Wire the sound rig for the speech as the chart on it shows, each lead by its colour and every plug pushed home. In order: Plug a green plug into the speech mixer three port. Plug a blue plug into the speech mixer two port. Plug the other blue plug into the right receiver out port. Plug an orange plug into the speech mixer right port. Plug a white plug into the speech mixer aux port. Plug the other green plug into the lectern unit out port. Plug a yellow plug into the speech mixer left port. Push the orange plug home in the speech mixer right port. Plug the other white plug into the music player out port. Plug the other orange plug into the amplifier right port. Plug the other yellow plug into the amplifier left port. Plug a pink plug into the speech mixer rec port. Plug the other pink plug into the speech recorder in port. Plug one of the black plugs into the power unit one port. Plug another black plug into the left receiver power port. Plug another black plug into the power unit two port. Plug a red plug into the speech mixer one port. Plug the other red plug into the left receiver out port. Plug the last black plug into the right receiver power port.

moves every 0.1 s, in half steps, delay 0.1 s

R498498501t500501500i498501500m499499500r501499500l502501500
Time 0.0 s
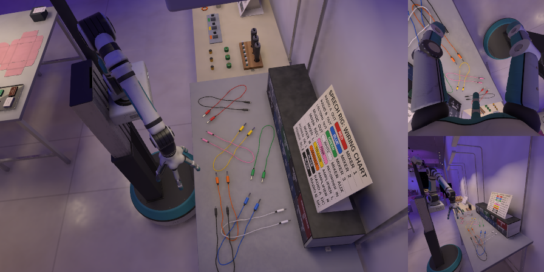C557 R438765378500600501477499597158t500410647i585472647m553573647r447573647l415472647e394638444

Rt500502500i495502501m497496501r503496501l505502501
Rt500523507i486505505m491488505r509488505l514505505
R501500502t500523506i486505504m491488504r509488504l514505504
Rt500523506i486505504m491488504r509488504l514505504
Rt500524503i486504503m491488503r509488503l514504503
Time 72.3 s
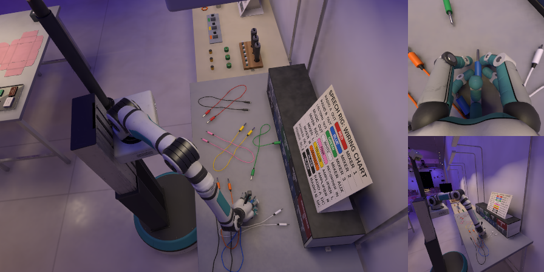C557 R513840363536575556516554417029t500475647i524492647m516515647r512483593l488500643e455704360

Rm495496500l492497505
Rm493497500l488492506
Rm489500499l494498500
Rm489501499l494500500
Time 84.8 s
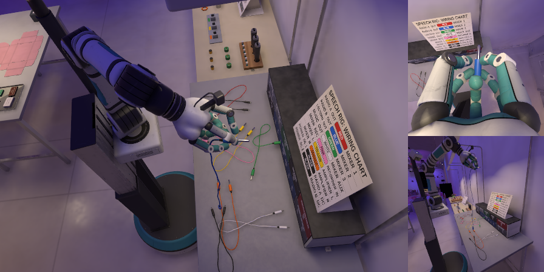C557 R496647340566575492433554448026t500475647i524492647m504517649r512483593l490496642e392632418

hold
hold
hold
hold
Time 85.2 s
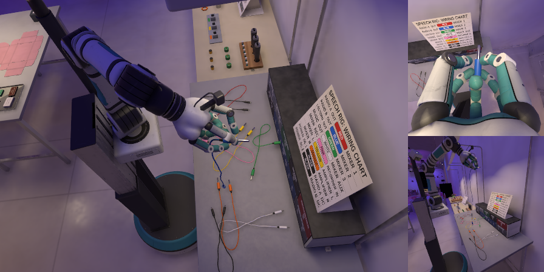C557 R496647340566575492433554448026t500475647i524492647m504517649r512483593l490496642e392632418

hold
hold
hold
hold
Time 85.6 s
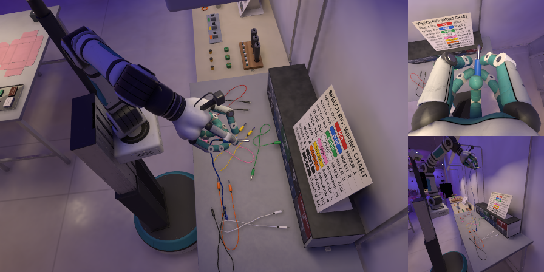C557 R496647340566575492433554448026t500475647i524492647m504517649r512483593l490496642e392632418

hold
hold
hold
hold
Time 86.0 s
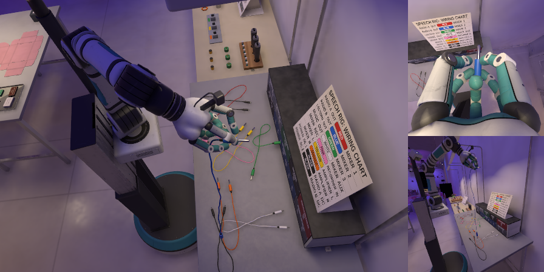C557 R496647340566575492433554448026t500475647i524492647m504517649r512483593l490496642e392632418

hold
hold
hold
hold
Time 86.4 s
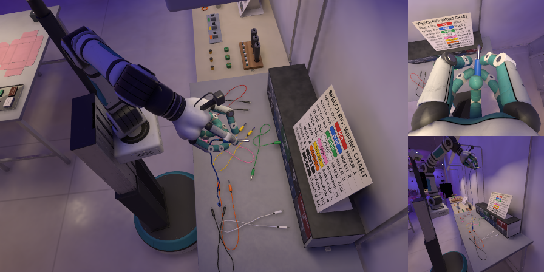C557 R496647340566575492433554448026t500475647i524492647m504517649r512483593l490496642e392632418

hold
hold
hold
hold
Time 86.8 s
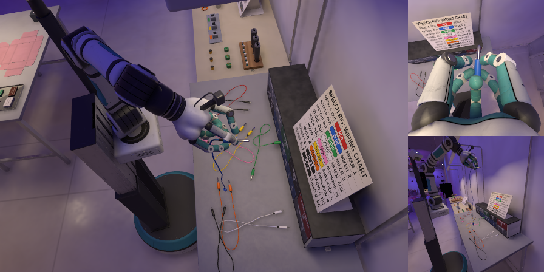C557 R496647340566575492433554448026t500475647i524492647m504517649r512483593l490496642e392632418

hold
hold
hold
hold
